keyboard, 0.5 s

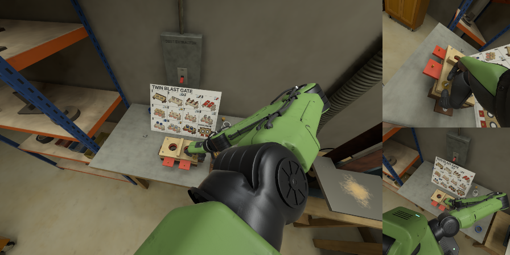R 19 639 303, 0 100 0, -94 0 34, 16, tips 17 25 107, 17 69 108, 7 43 72, -10 41 64. Base. Head -49 52. Camera 706, 0 78 62, 100 0 0

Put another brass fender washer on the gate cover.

> r20
